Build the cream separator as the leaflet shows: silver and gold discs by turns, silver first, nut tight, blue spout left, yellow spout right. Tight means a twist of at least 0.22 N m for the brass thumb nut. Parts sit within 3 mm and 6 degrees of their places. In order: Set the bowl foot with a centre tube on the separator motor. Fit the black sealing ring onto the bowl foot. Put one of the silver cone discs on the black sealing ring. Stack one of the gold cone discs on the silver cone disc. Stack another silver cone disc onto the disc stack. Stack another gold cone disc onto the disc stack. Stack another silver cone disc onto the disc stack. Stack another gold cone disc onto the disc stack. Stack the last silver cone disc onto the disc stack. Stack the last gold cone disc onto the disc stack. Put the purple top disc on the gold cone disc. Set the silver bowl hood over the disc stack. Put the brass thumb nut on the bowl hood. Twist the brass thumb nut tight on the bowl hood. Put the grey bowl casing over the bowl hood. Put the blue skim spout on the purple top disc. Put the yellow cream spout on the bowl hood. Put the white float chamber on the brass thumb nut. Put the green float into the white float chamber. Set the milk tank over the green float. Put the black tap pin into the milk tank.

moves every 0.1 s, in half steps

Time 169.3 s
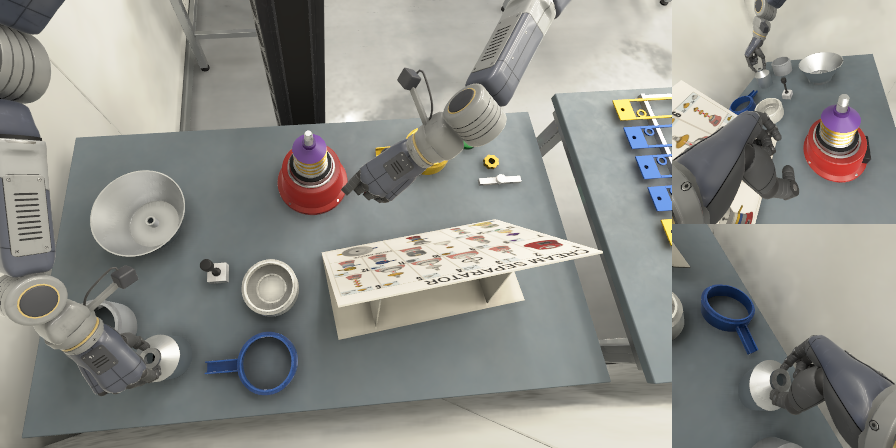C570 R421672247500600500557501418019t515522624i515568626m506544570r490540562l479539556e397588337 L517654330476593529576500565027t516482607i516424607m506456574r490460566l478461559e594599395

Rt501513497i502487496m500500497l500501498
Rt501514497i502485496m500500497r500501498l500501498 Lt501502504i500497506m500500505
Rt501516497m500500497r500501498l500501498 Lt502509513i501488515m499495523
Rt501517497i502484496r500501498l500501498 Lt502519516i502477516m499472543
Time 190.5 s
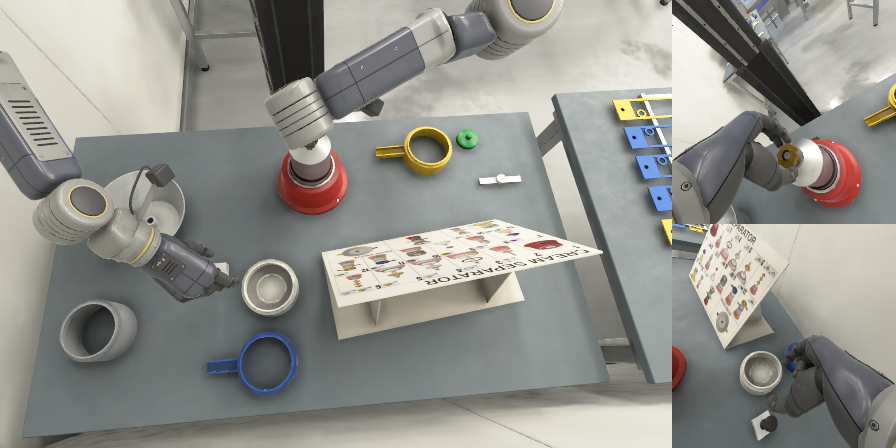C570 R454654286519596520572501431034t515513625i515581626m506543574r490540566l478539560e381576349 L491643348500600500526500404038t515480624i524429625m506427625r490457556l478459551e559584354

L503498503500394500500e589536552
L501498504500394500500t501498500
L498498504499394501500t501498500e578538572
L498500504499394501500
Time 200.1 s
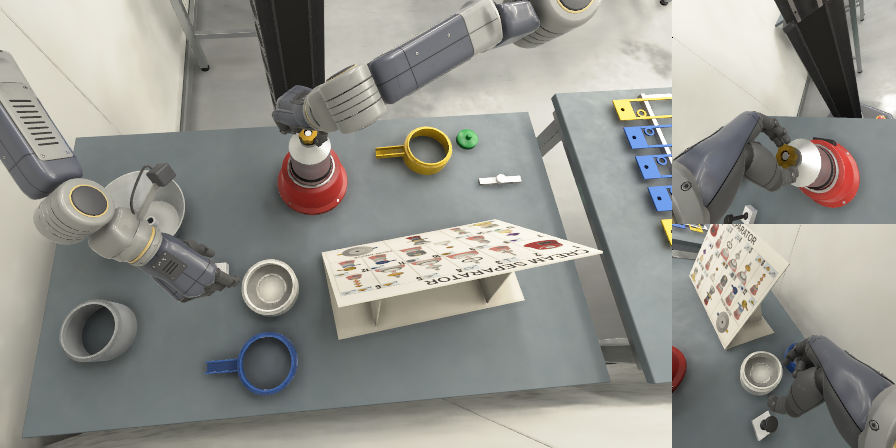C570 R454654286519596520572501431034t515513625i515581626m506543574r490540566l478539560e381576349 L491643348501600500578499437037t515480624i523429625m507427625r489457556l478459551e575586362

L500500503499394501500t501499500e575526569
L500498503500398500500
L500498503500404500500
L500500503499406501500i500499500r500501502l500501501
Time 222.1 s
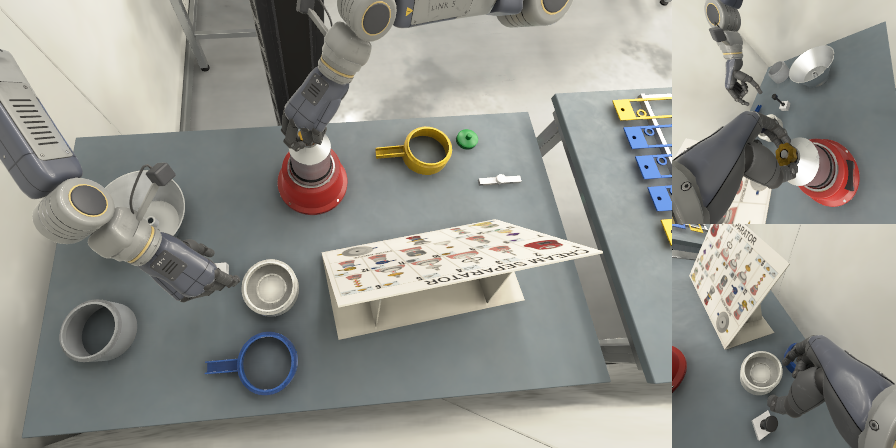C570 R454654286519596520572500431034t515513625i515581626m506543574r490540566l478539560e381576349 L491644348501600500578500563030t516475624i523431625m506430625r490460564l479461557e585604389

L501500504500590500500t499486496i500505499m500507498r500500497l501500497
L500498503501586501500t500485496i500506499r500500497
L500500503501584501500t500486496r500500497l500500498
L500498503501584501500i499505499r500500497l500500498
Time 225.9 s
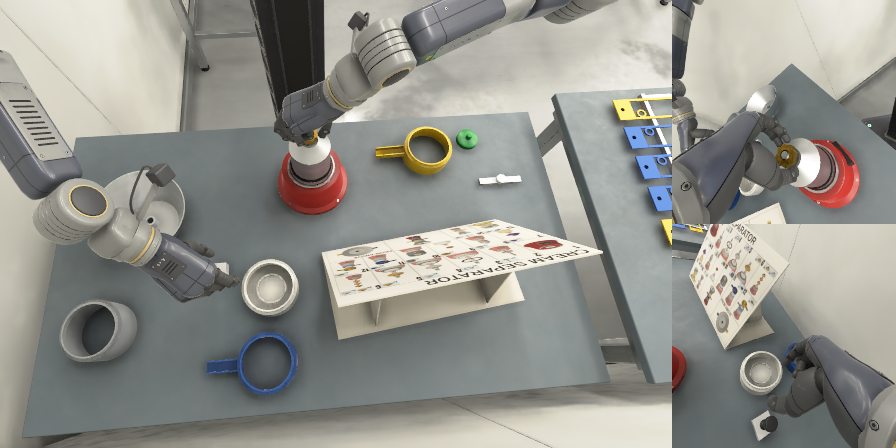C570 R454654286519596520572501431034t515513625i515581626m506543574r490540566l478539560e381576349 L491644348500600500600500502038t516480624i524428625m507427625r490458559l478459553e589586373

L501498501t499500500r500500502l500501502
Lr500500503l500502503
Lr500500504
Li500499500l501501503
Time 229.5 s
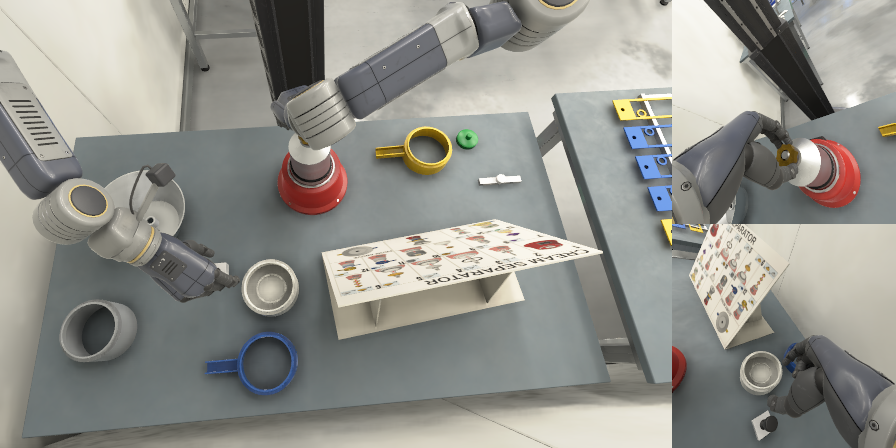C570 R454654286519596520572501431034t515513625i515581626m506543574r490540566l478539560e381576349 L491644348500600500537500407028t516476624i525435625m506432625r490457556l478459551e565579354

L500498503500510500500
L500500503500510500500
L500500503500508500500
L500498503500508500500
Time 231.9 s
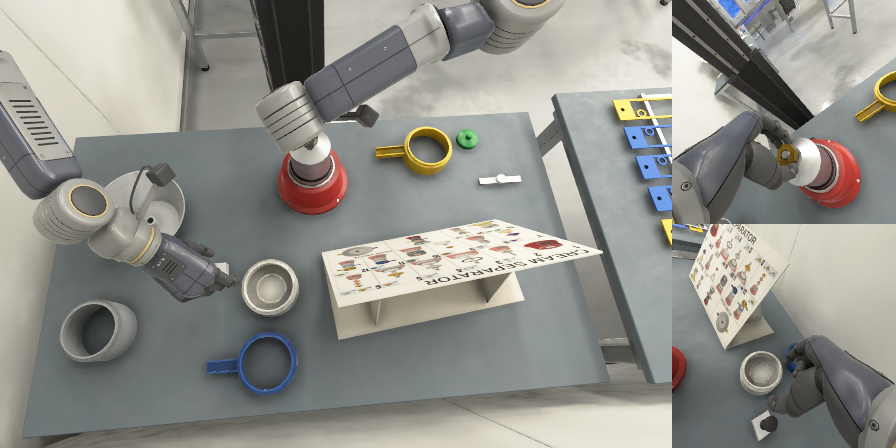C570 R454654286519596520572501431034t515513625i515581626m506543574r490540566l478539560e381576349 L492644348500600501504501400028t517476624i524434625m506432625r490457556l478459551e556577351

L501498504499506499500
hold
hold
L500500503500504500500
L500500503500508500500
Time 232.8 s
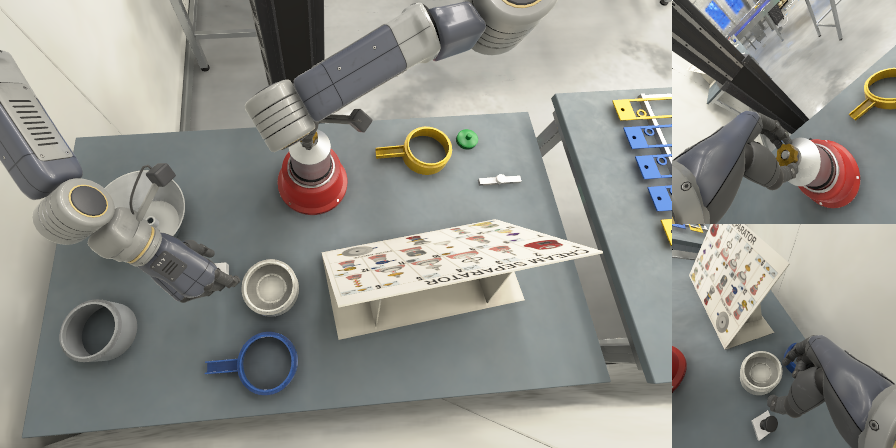C570 R454654286519596520572501431034t515513625i515581626m506543574r490540566l478539560e381576349 L492644348500600501494501400028t516476624i524434625m506432625r490457556l478459551e553576350

L500498503499510501500
L500498503500510500500
L500500503500510500500
L500500503500510500500
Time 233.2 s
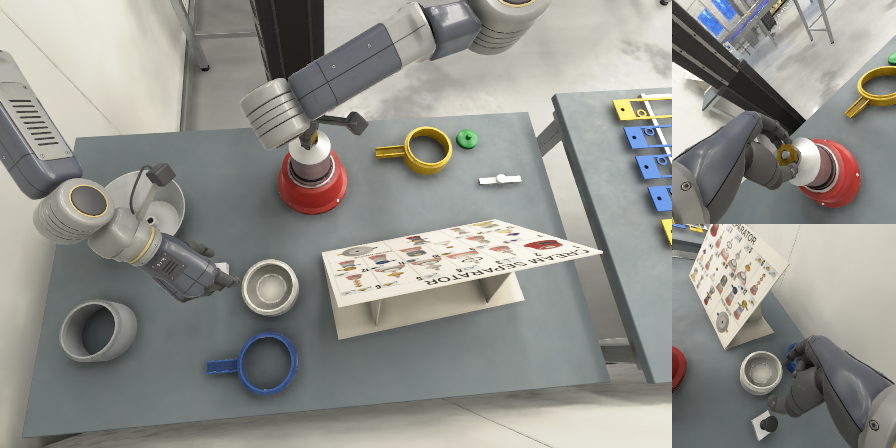C570 R454654286519596520572501431034t515513625i515581626m506543574r490540566l478539560e381576349 L492644348500600500488500401028t517476624i524434625m506432625r490457556l478459551e552576350

L501498504500512500500t496469489
L501498504500512500500e488490495
L500500503500510500500
L500498503500510500500
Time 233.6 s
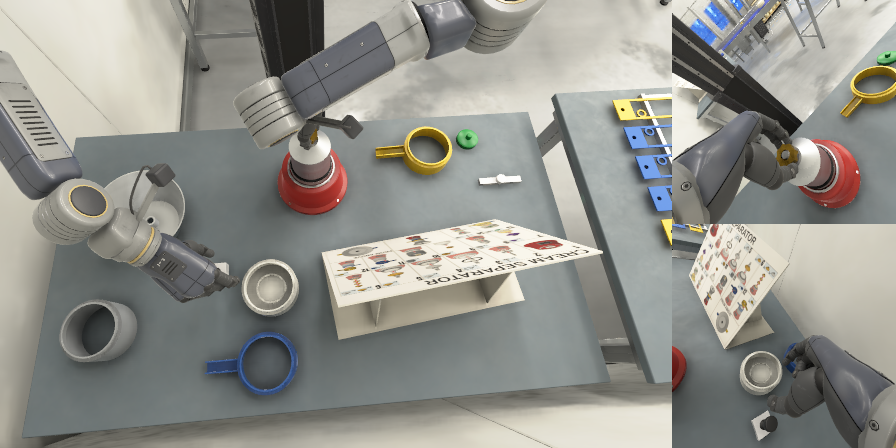C570 R454654286519596520572501431034t515513625i515581626m506543574r490540566l478539560e381576349 L492644348500600501481501402028t517476624i524434625m506433625r490457556l478459551e550575349

L501498504500512500500
L500500503500512500500
L500498503500510500500
L501498504499510501500t494469489
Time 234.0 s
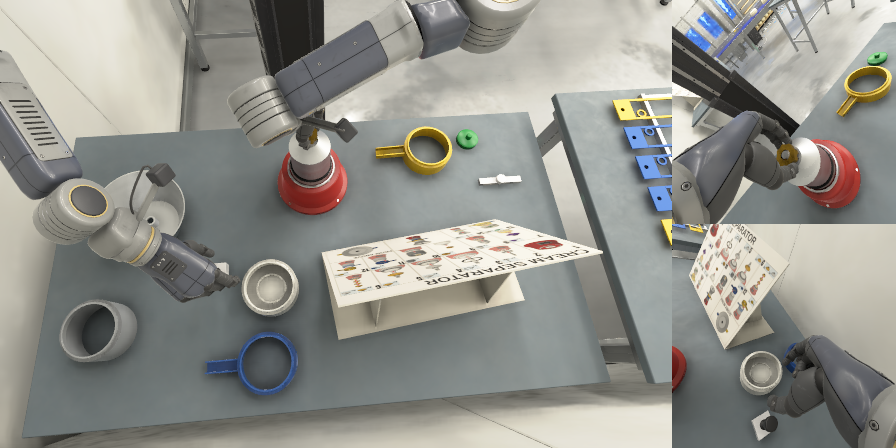C570 R454654286519596520572501431034t515513625i515581626m506543574r490540566l478539560e381576349 L492644348500600501474501403028t517476624i524434625m506433625r490457556l478459551e549574349

hold
L500498503500504500500
hold
hold
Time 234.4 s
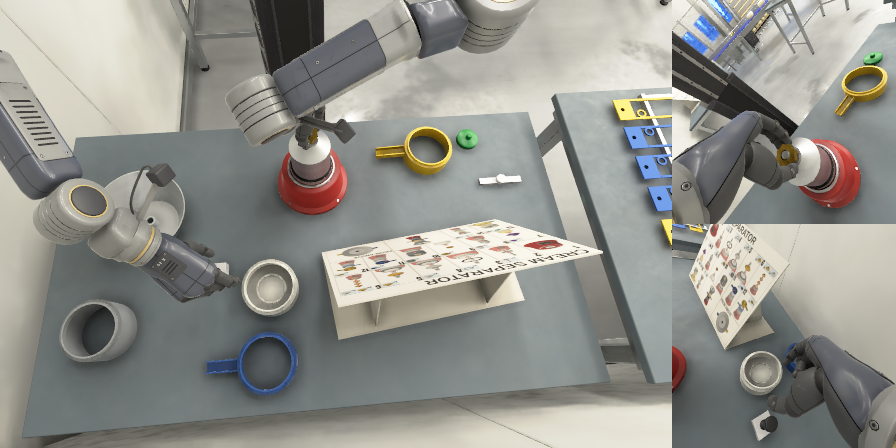C570 R454654286519596520572501431034t515513625i515581626m506543574r490540566l478539560e381576349 L492644348500600501472501404028t517476624i524434625m506433625r490457556l478459551e548574349

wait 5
Lt496484496i499508498m500507498
Lt500499500i500501500m500501500
Lt500501500i500499500m500499500
Lt499502500i500497500m500497500
Lt498503500i500496500m500496500
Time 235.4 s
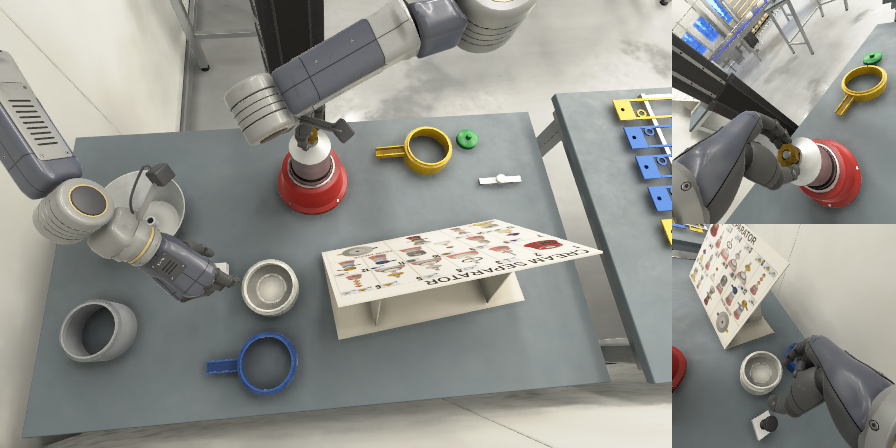C570 R454654286519596520572501431034t515513625i515581626m506543574r490540566l478539560e381576349 L491644348500600501471501404034t518479625i524431626m506430625r490457556l478459551e548574349

L503500503t498505500i500493500m500493500r500501502l500501501
Lm500495500r500503503l501502505
Lt499501500i499496500r500502506l500501504
Lr500501504l500501503
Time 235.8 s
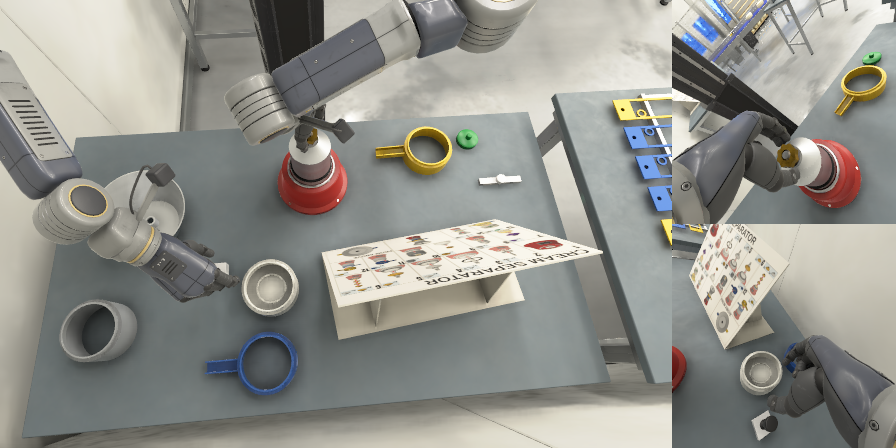C570 R454654286519596520572501431034t515513625i515581626m506543574r490540566l478539560e381576349 L492644348500600501471501404044t516483625i524425626m506425625r490460560l478460555e548574349

Lt499499500l500501504
Lr500500502l501501504
Lm501500500r500500502
Lr500500502
Lr500500502l500500501
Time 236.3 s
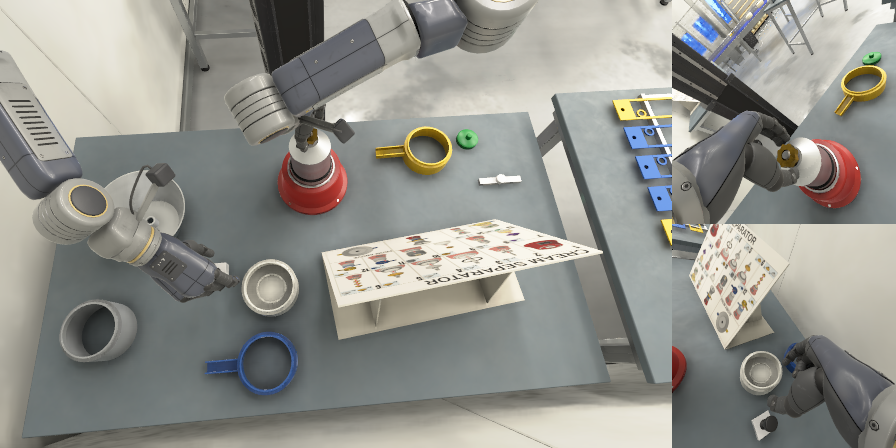C570 R454654286519596520572501431034t515513625i515581626m506543574r490540566l478539560e381576349 L492644348500600501471501404043t515482625i523424626m507425625r490460564l479461559e548574349

Lr500500502
Lr500500502
hold
Rt500499500i500503499m500500501
Rt500487500i500516497m499504512r500499505l501500501
Rt497471496i502531492m498527535r499509529l501500515
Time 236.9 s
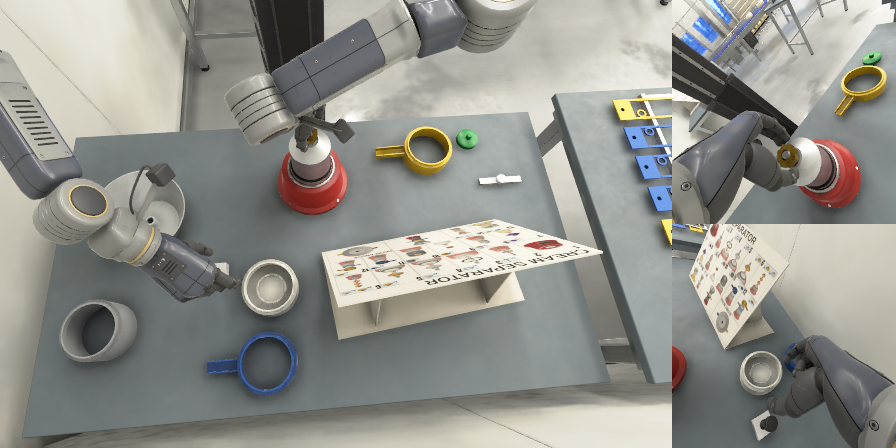C570 R454654286519596520572501431047t515506625i515591624m506545582r490539570l479539561e381576349 L492644348500600501471501404043t515482625i523424626m507425625r490460566l478461560e548574349

Rt498461488i505539486m497565538r495545548l497521540
Rt500465483i506532485m499578520r495576536l490560539
Rt501478485i504519489m500556500r499574510l490583508
Rt502491491l493560488
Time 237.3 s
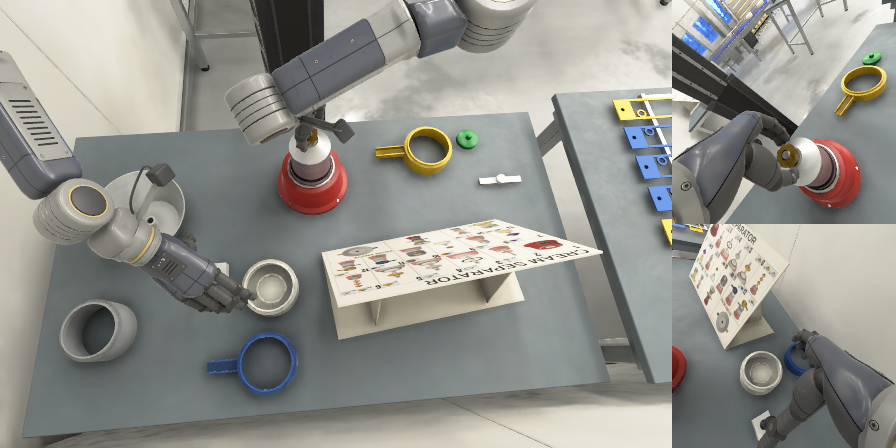C570 R454654286519596520572501431096t514465608i521629608m504623612r486617612l469609598e381576349 L492644348500600501471501404043t515482625i523424626m507425625r490460566l478461560e548574349

Rm500510495r502516493l499529481
Rt501499499r501510494l501509490
R490500498500506500500r500507496 L501486504500498500500t500503500i500496500m500496500
R468504491501516499500 L503462503500496500500
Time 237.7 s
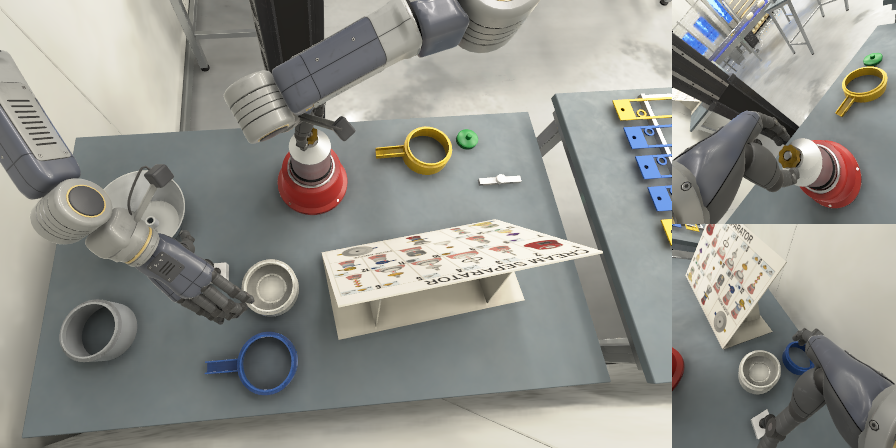C570 R452654285519596520570501429096t515464606i521630607m504630608r488630605l470623586e380576350 L492642348500600501472501404046t515483625i523422626m507423625r490460566l478461560e548574348

R448506484503526495500 L511452503500490500500t500503500
R433508479505532493500e490510528 L525460510500484500500e541484501
R429510478505534493500e491506526 L546478515500476500500e565490509
R428510476503536495500 L567494521500468500500e588504523
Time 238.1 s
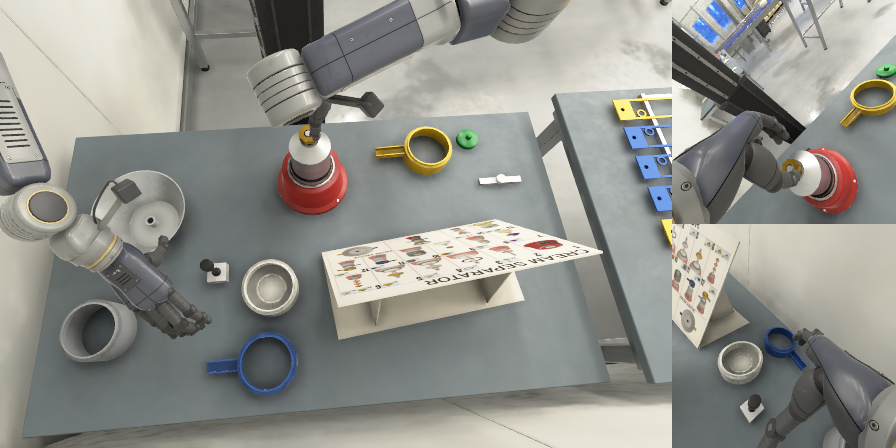C570 R438656280529594517551500414096t515464606i521630607m504630608r488631605l470623586e378578356 L499635350500600500486500401050t515485625i523421626m507421625r490460566l478461560e558571349

R429510478503536495500 L577506523500464500500e599512535
R429510478503536495500 L579514523500464500500e597516545
R428512476502536493500 L577518523500464500500e593514553
R426514477502534493500 L574520523500462500500e586514560
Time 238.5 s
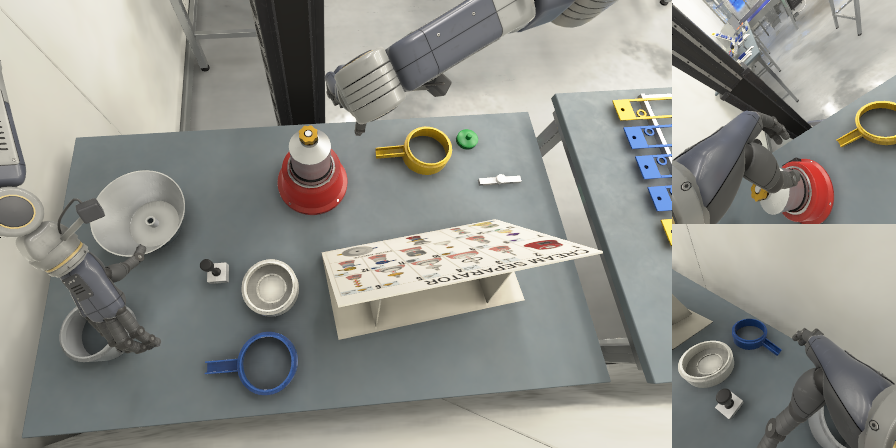C570 R422659274538592510525501403096t515464606i521630607m504630608r488631605l470623586e377581362 L516638355500600500514500401050t515485625i523421626m507421625r490460566l478461560e580574359

R428514479502534493500 L574522523501462499500e581514567
R429514478500536492500 L577524523501464499500e577512574
R429516478499536493500 L577526523500464500500e568512579
R430518479499536493500 L575526521500464500500e560510583
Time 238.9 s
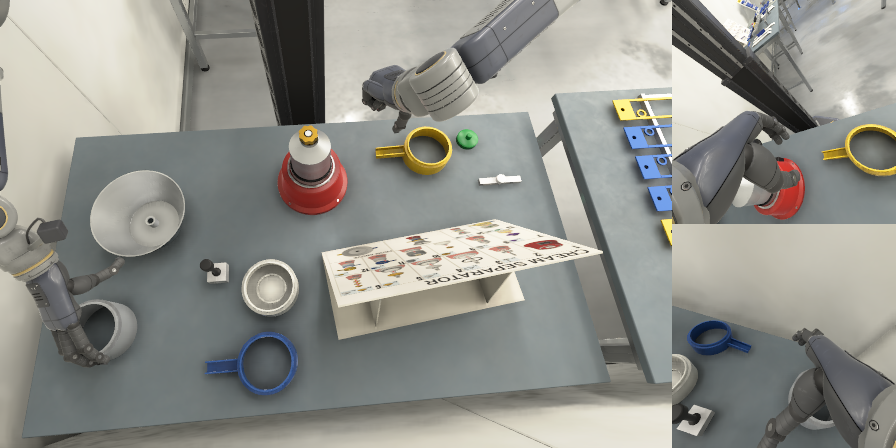C570 R406663267545589500498500400096t515464606i521630607m504630608r488631605l470623586e378585364 L532644359500600500542500409050t515485625i523421626m507421625r490460566l478461560e597577376

R432520481499536493500 L574526523500464500500e553506584
R432524481499534493500 L574528523500464500500e546506585
R436530479497534494500 L572528521500464500500e539504586
R443538481497534494500 L572528521500464500500e531504585
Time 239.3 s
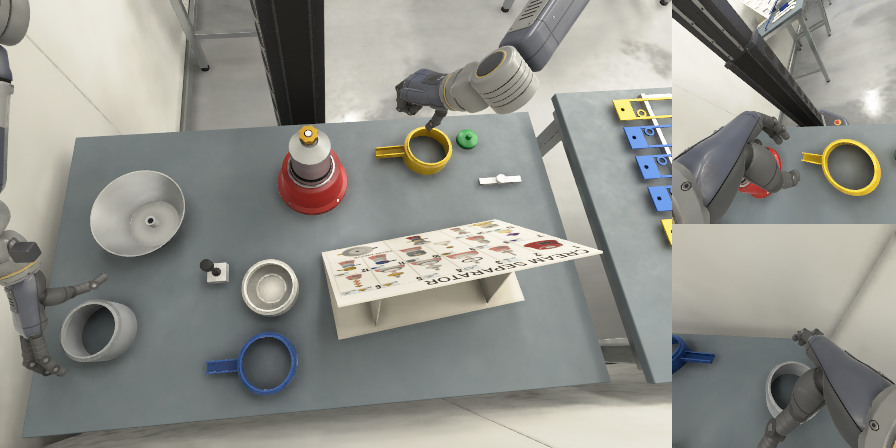C570 R392669262548586487472501404096t515463606i521630607m504630608r488631605l470623586e382590363 L548650364500600500565500424050t515485625i523421626m507421625r490460566l478461560e607578396

R454538487497530494500 L565524519500468500500e520502573
R475532496497522497500 L550520514500476500500
R490522501499514499500 L531512510501484499500
R496514501500508500500 L514504506
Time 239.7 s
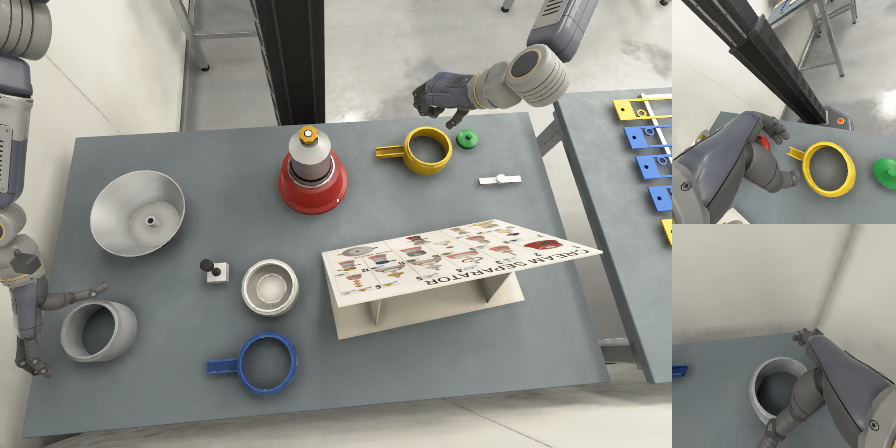C570 R387676260549585479458501409096t515463606i521630607m504630608r488631605l470623586e386596362 L557654366500600501577501436050t515485625i523421626m507421625r490460566l478461560e610579409

R497506500
hold
hold
hold
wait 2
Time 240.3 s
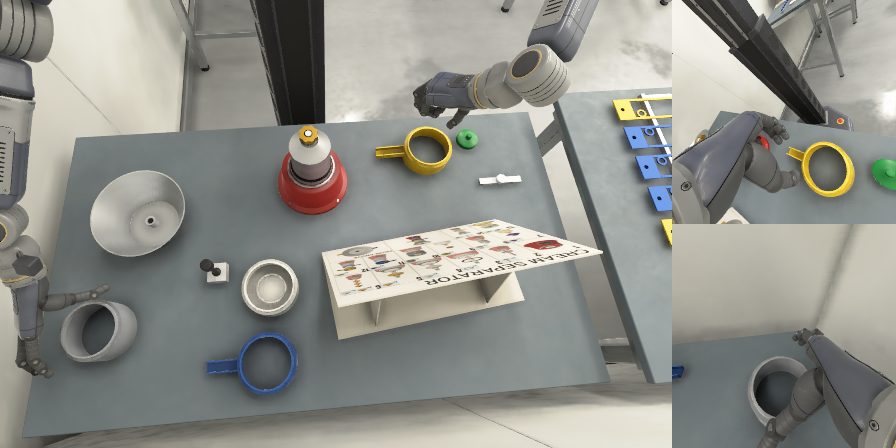C570 R386676260548585478458501409096t515463606i521630607m504630608r488631605l470623586e387596361 L558654367500600501577501436050t515485625i523421626m507421625r490460566l478461560e610578409

L500500500
hold
hold
hold
R500512500497500500500 L500500503
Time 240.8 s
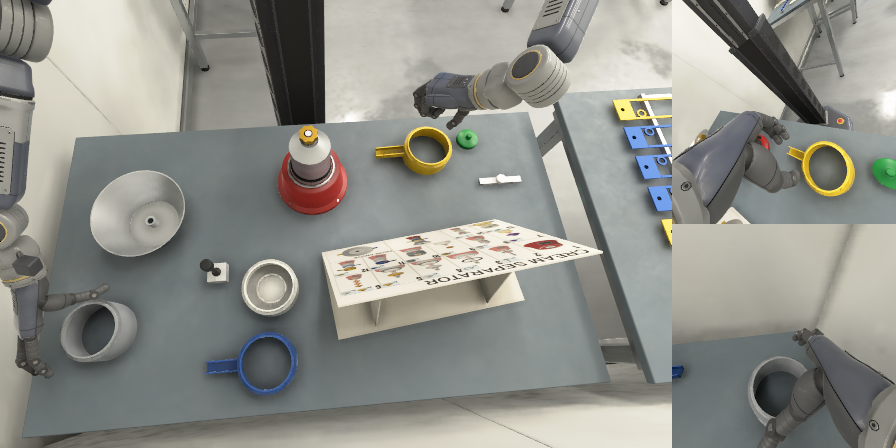C570 R386676260548585478458501409096t515463606i521630607m504630608r488631605l470623586e387596361 L558654366500600501577501436050t515485625i523421626m507421625r490460566l478461560e610579409

R501528499
R503532500
R501524501
R501512501
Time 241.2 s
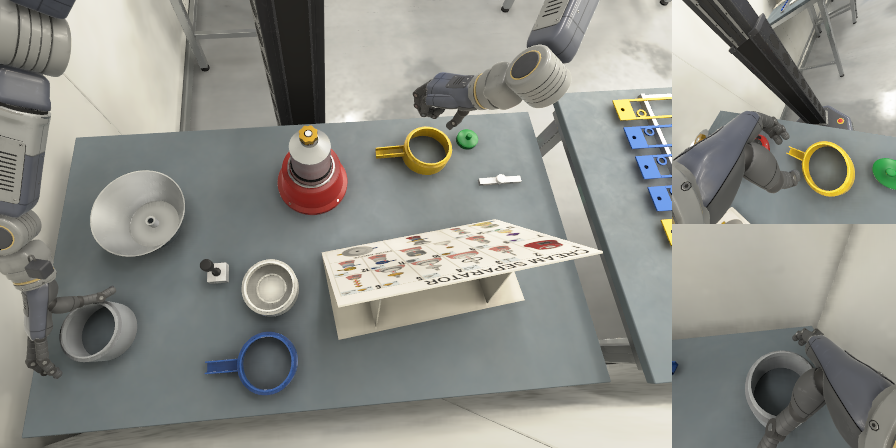C570 R386682259548585477458500409096t515463606i521630607m504630608r488631605l470623586e392600358 L557654366500600501577501436050t515485625i523421626m507421625r490460566l478461560e610579408

hold
hold
Rt500504504i500495504m500496504r500496504l501495505
Rt500511509i500487510m500488510r500488510l502489511
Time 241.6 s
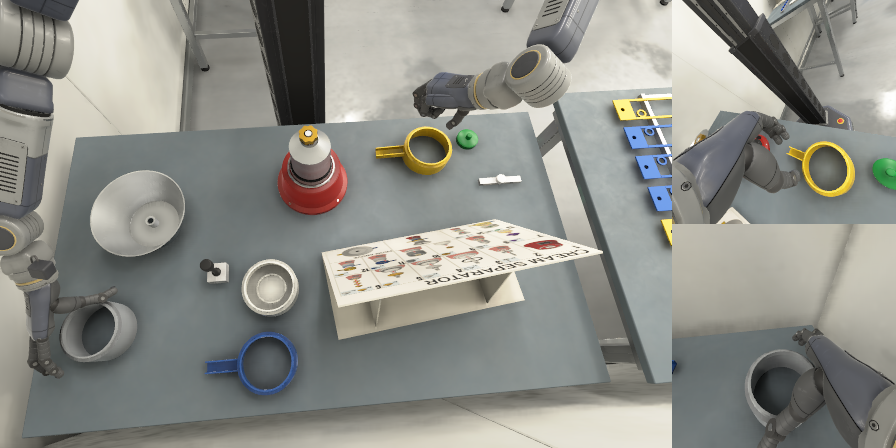C570 R386683259548585477458500409096t515464607i521629608m504630609r488630605l470622588e393601358 L557654366500600501577501436050t515485625i523421626m507421625r490460566l478461560e610579409

Rt500512509i500487510m500488510r500488510l501488511
Rt500510507i500488509m500487509r500487509l500488509
R500498503t500504504i500488508m500487508r500487508l500491507
Rt500493496i500488507m500487507r500487506l500496503
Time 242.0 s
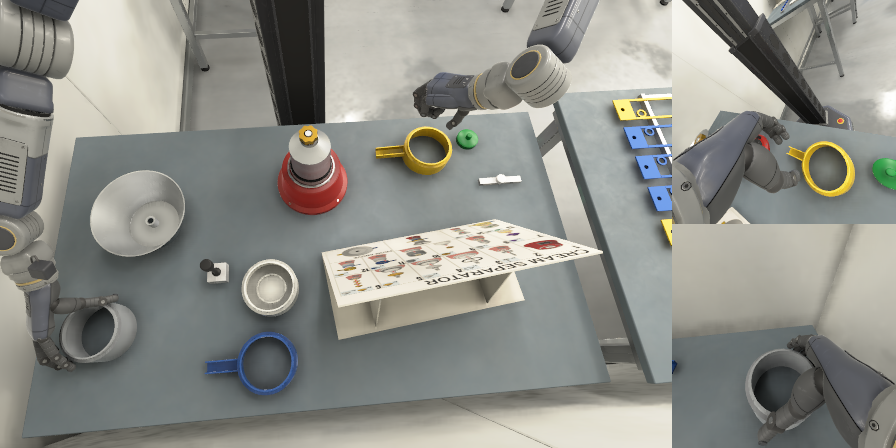C570 R386683259548585477458500409096t515476617i521613621m504613622r488613618l471606601e393601358 L557654366500600501577501436050t515485625i523421626m507421625r490460566l478461560e610579409

Rt500494496i500499500m500501499r500496502l500501499
Rt500504500i500497500m500501498r500498501l501500500
Rt500510504i500497500m500501499r500498501l500499501
Rt500509504i500495502m500497501
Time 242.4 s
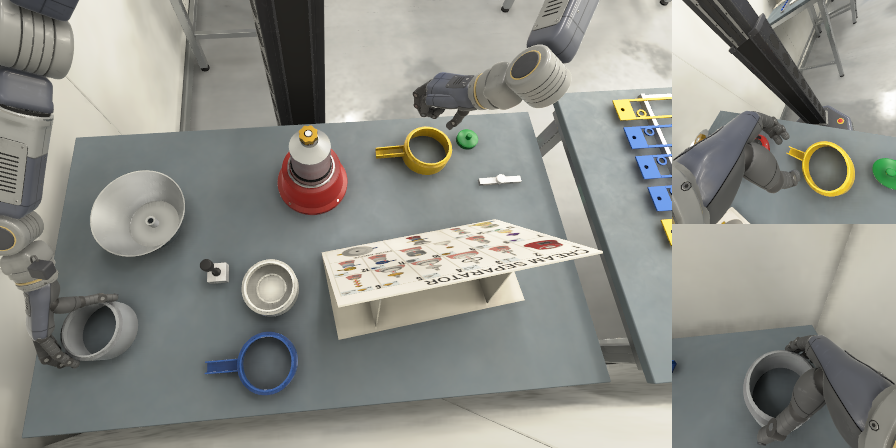C570 R386683259548585477458500409096t516477616i521607623m504610622r488607621l472604602e393601358 L557654366500600501577501436050t515485625i523421626m507421625r490460566l478461560e610579409

Rt500507503i500495502m500497501
Rt500506503i500493503m500497501r500498500l500499501
Rt500507502i499491503m500497501
Rt500508503i499489504m500496502r500498500
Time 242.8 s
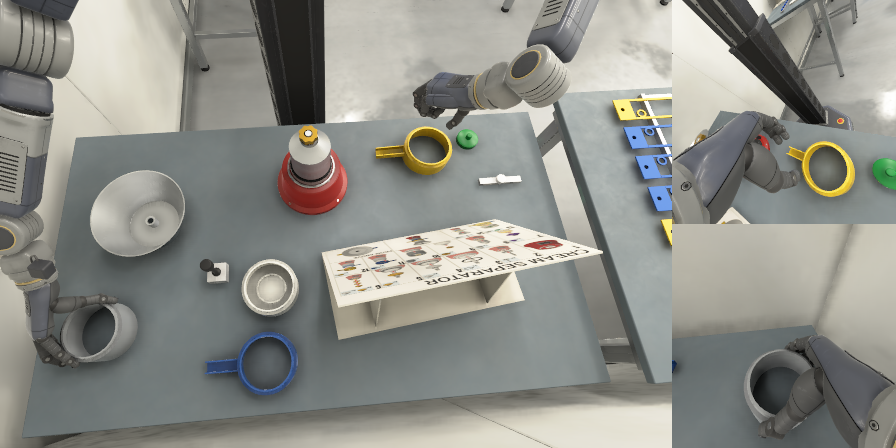C570 R386683259548585477458500409096t516481618i521608623m504608624r488604622l472602604e393601358 L557654366500600501577501436050t515485625i523421626m507421625r490460566l478461560e610579409

Rt499509503i499488504m500495502r500498500l500499500
Rt499509503i499486504r500497501
Rt498510503i499485505m500495501
hold
R501500501500500500500t498512503i499483505m500494501
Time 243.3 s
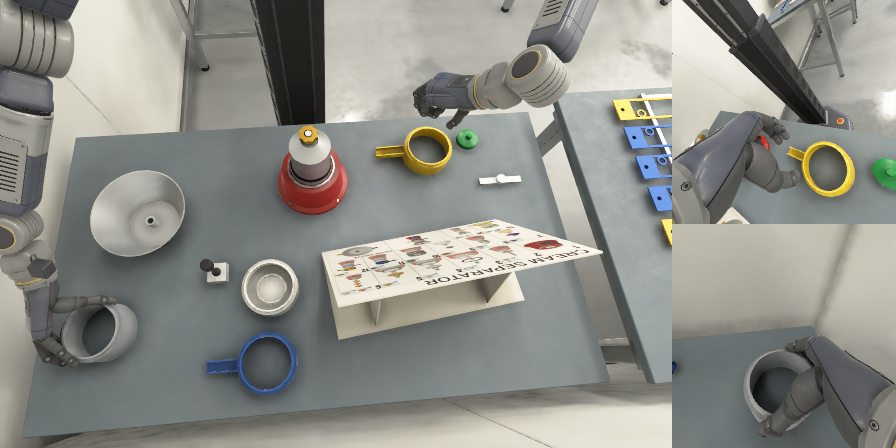C570 R386683259548585477457499410096t516481620i522608623m504607625r487604622l473598606e393601358 L558654366500600501577501436050t515485625i523421626m507421625r490460566l478461560e610579408

hold
Rt499515503
Ri498482504m500494500
hold
hold
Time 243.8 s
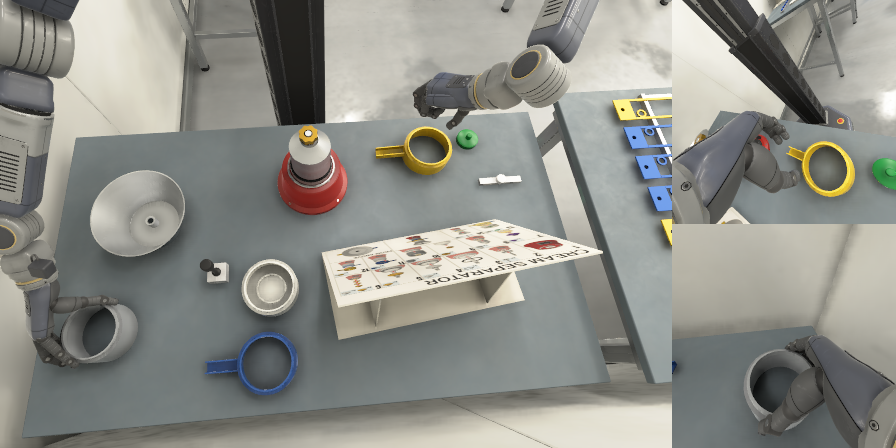C570 R386683259548585477458499409096t517483620i521608623m504608624r487604622l473598606e393601358 L558654366500600501577501436050t515485625i523421626m507421625r490460566l478461560e610579408

Rt497513503i499481505m501492501r501496501
hold
R501494501
R504468504500494500500t496513503
R509438508500486500500
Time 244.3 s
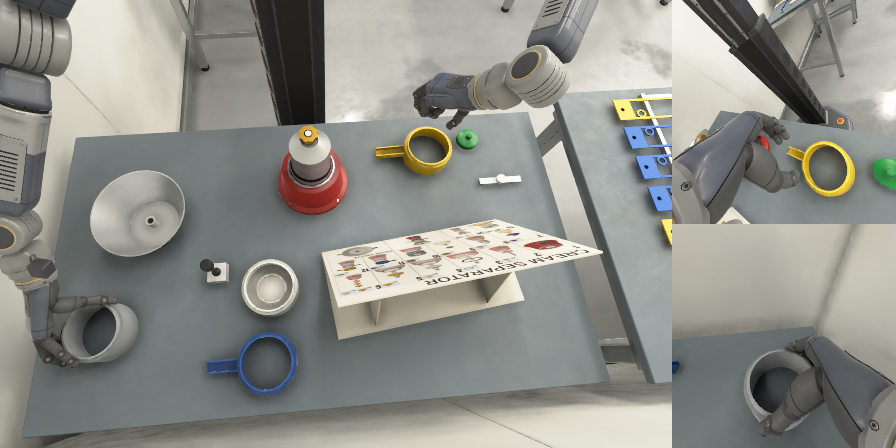C570 R387680259548585478459499409096t516482620i521608623m504607624r488604622l473598606e391600360 L557654366500600501577501436050t515485625i523421626m507421625r490460566l478461560e610579409

R524418521500476500500e448456535
R545414538499468499500e449452542
R557420549499464499500e458456546
R564428553500464500500e467462541
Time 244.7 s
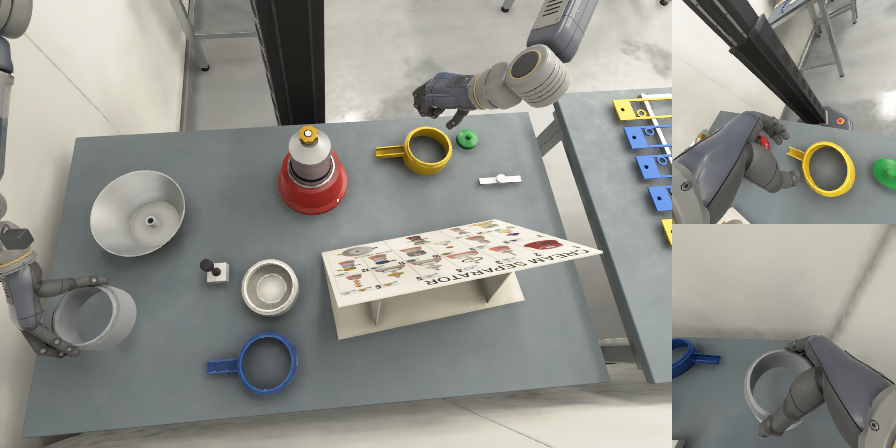C570 R395663267552585488480499402096t515482620i522608624m504607624r488604622l473598605e380590369 L557654366500600501577501436050t515485625i523421626m507421625r490460566l478461560e610579409

R569436556501464499500t498512502m500493501e473464535
R572438556501464499500e478466530
R573442558499464499500e481470527
R575446559499464499500
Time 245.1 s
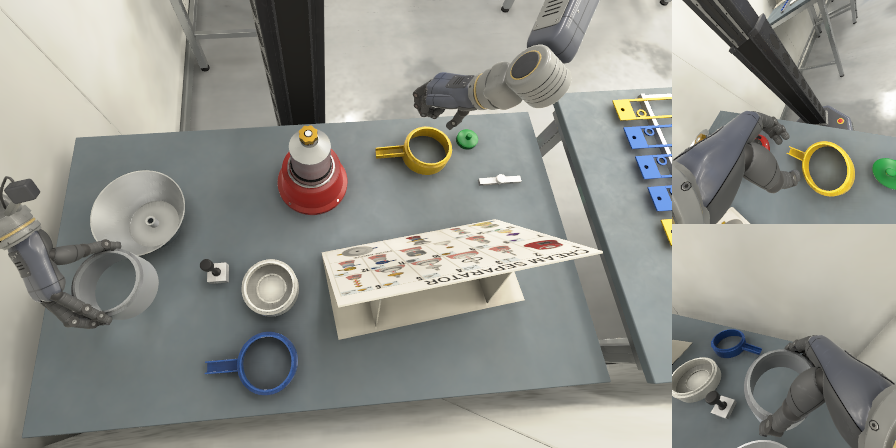C570 R410650280553585503506499400096t515482620i522608623m504607624r488604622l473598605e375582377 L557654366500600501577501436050t515485625i523421626m507421625r490460566l478461560e610579408

R576448558501464499500
R577448560501464499500
R577450560499464499500e490474507
R577454560499464499500t499510502i498480505r501495501e490472501
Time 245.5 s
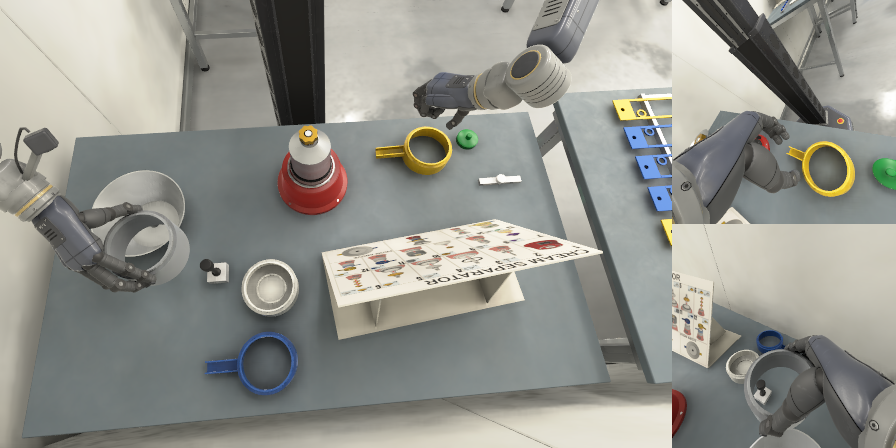C570 R427640293550585517533499406096t515482620i522608623m504607624r488604622l473599605e372576381 L557654366500600501577501436050t515485625i523421626m507421625r490460566l478461560e610579408

R577456562500464500500e493476495
R579458564500464500500e495480491
R580460563501464499500e494480484
R580460563501464499500e496482477
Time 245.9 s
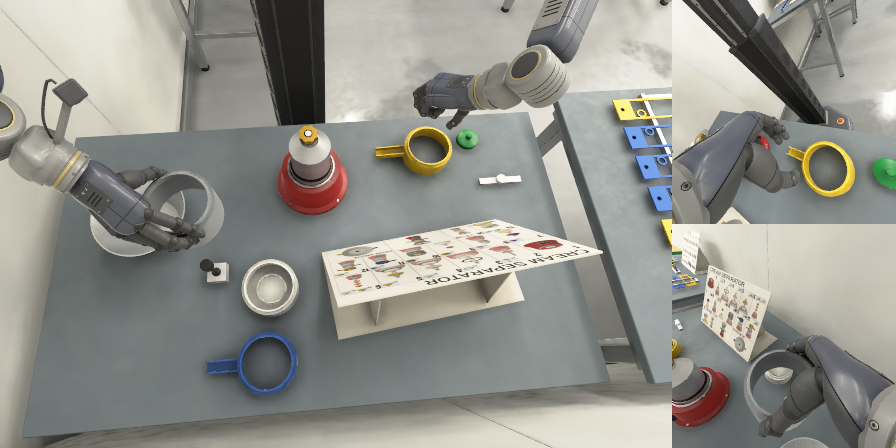C570 R444631308544585530557500418096t516482620i521607624m504607624r488603622l473599605e370571380 L557654366500600501577501436050t515485625i523421626m507421625r490460566l478461560e610579408

R580462563500464500500e497482470
R581464564499466499500e499480463
R583466566500466497500
R583468566501464499500
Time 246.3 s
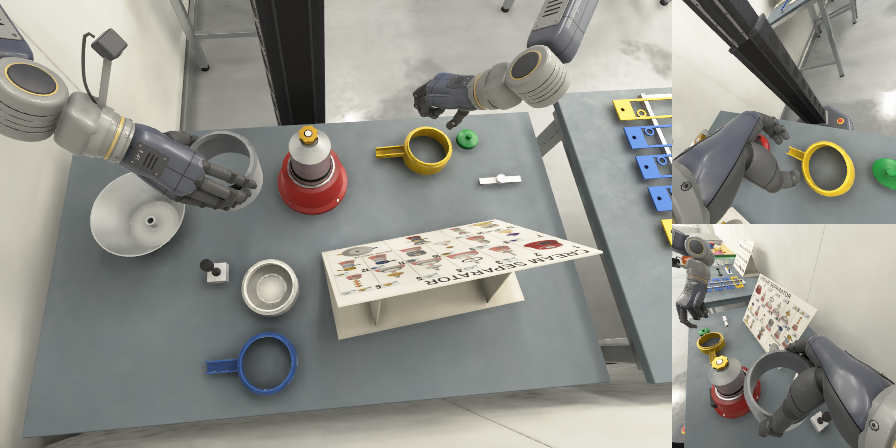C570 R461623322534585541577499436096t516481620i521607624m504607624r488603622l473599605e370567372 L557654366500600501577501436050t515485625i523421626m507421625r490460566l478461560e610579408

R583472566500464500500e512492433
R584478567500466500500e520494423
R585486569500466500500e529498412
R584494567501466499500e541504405
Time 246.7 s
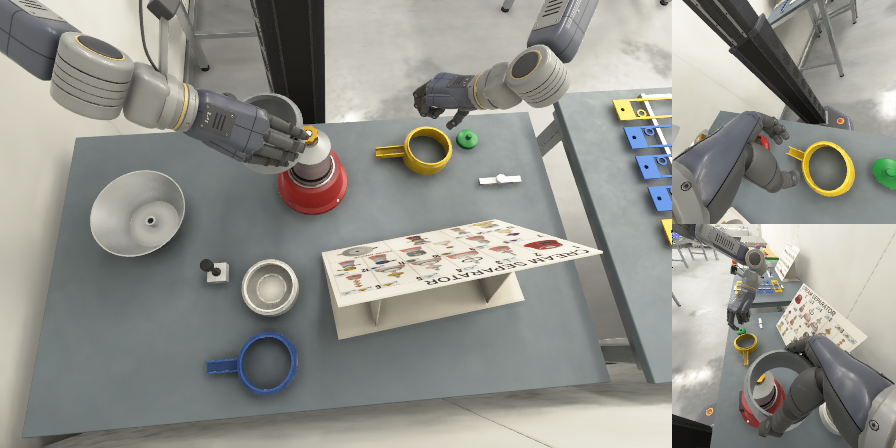C570 R479619337521585548592500460096t516481620i521607624m504607624r488603622l472599605e375566355 L558654366500600501577501436050t515485625i523421626m507421625r490460566l478461560e610579408

R575512559501468499500e550514409
R560532549499472499500
R535558530499480499500
R513578515500488500500
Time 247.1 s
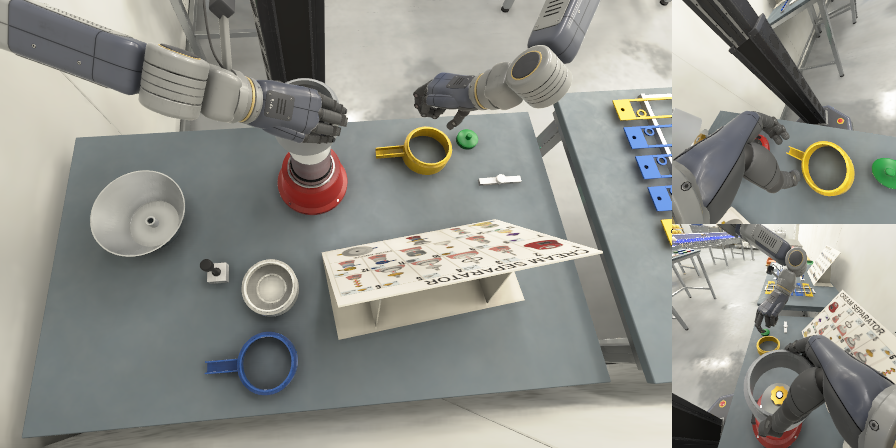C570 R492626348511585552598500480096t516481620i521607624m504607624r488603622l472599605e385571340 L558654366500600501577501436050t515485625i523421626m507421625r490460566l478461560e610579409

R501586504e517546501
R499586501e515544508
R499584501499500499500e513546512
R499582501e515546514
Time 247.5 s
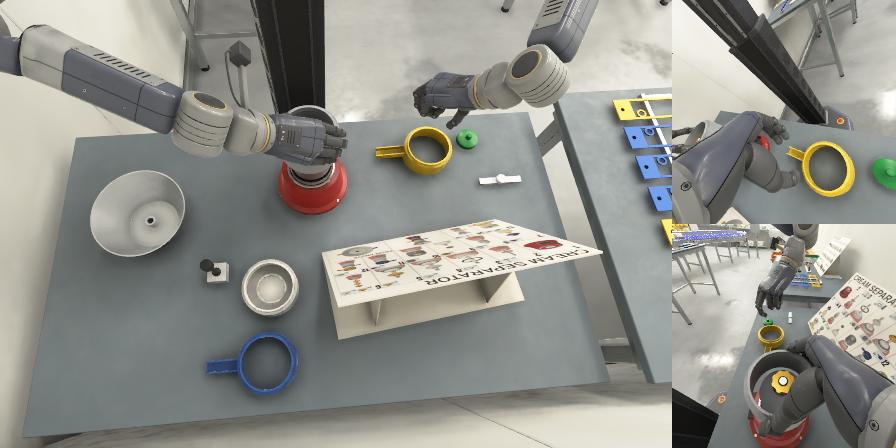C570 R492646348510584553598499482096t516481620i521607624m504607624r488603622l472600605e389582341 L558654366500600501577501436050t515485625i523421626m507421625r490460566l478461560e610579409

R499566501e513536512
R499546501m501493501r501494501
R499528501
R499514501
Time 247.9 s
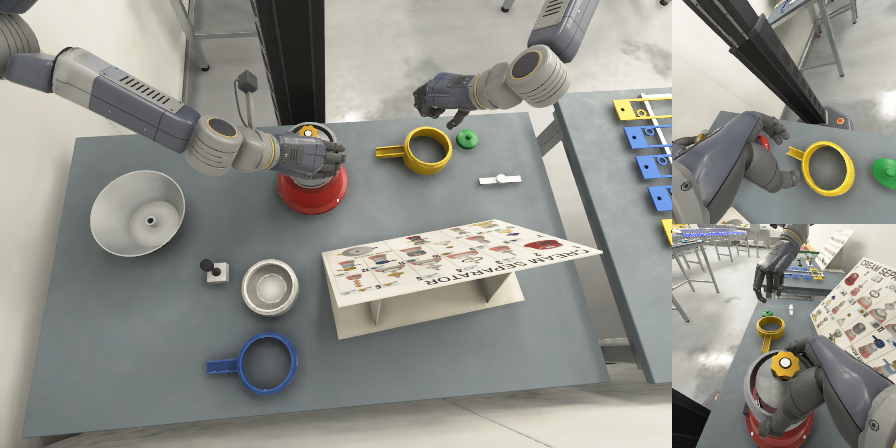C570 R492657348510584553598499482096t516481620i521607624m504607625r488603622l472600605e391589344 L558654366500600501577501436050t515485625i523421626m507421625r490460566l478461560e610579409

hold
hold
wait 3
R499500501
hold
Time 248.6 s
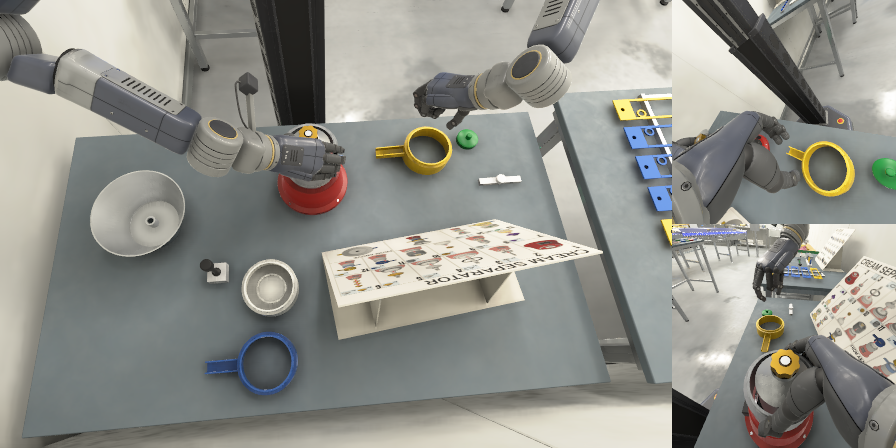C570 R492658348510585552598499482096t516481620i521607624m504606625r488603622l472600605e391589344 L558654366500600501577501436050t515485625i523421626m507421625r490460566l478461560e610579409

hold
hold
R497502500
R497508500501500499500
R499510501t497512503i498480505
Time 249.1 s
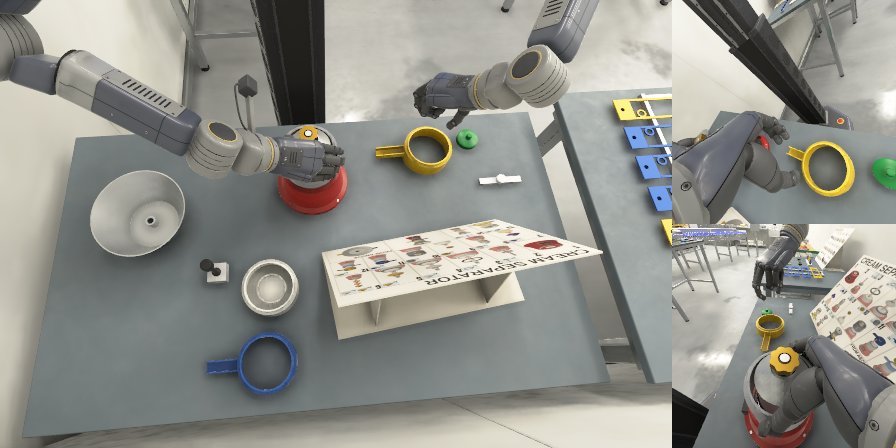C570 R492659348510584553598499482096t516481620i521607624m504606625r488603622l472600605e392590345 L558654366500600501577501436050t515485625i523421626m507421625r490460566l478461560e610579409

R499510501
R499514501
R499516501
R499510501
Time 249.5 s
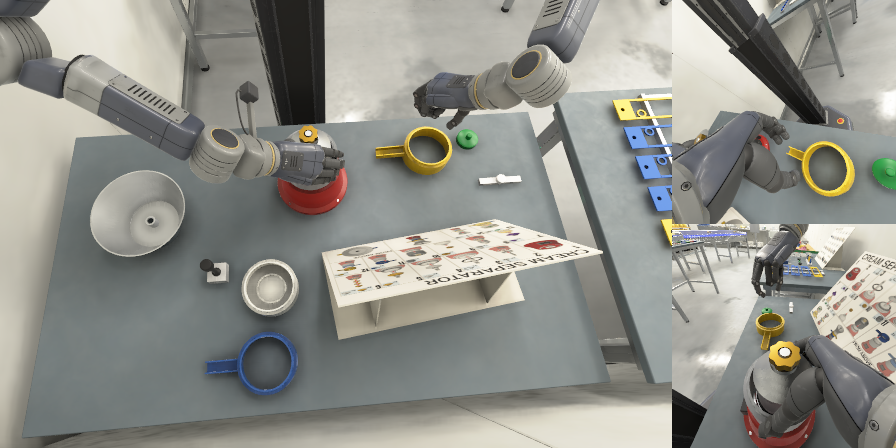C570 R492662348511584553598498482096t515480619i521606624m504606625r488602622l472600605e392592346 L558654366500600501577501436050t515485625i523421626m507421625r490460566l478461560e610579409

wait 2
Rt499507502i499491502m500497500r501498501l500501500
Rt500499500i500501500m500499500r500499500
R497500500t500498499i500501500m500501500r500501500
R497494497t500498498i500503499m500503499r500503500l500502499
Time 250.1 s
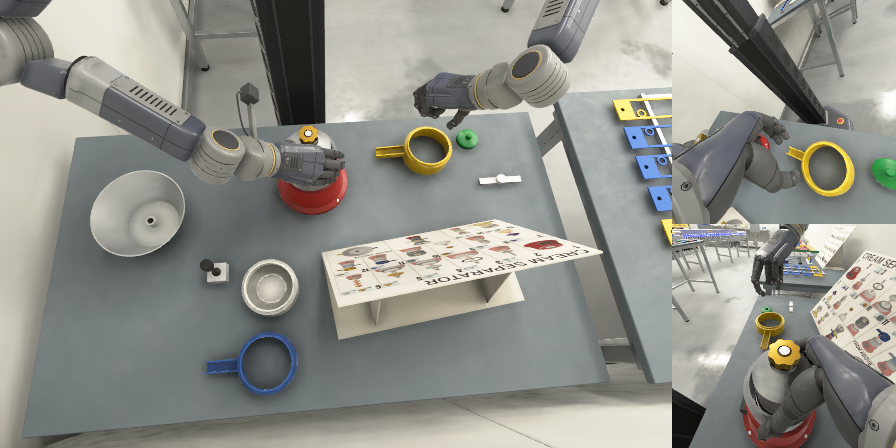C570 R492662348511584553598499482096t516478619i521608623m504607625r487603622l472601604e393592346 L558654366500600501577501436050t515485625i523421626m507421625r490460566l478461560e610579409

R495474486t500497498i500504498m500504499r500504499l500503498
R493452471500504500500t499495497i500512493m500511494r500512493l501507496
R488440457496516501500t498489492i500515489m500516489r500520487l499516487e476458492
R486438445490528504500t499488490i500518487m500517487r500522484l497521483e468446497
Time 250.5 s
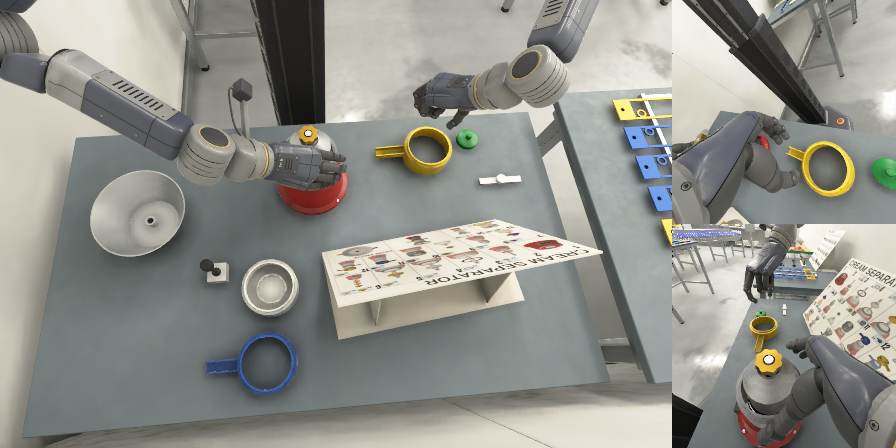C570 R491654341513585551597499477096t515472615i521618619m504618619r487616616l473608600e389586344 L558654366500600501577501436050t515485625i523421626m507421625r490460566l478461560e610579409

R483452432488534505500t499493493i500512489m500512490e472454501
R480468424488536505500t501497495i500507493m500507494r500507494e479462500
R479484417488536505500t500499498l499504495e486468496
R481494415488536505500m500501499l499504495e495474491
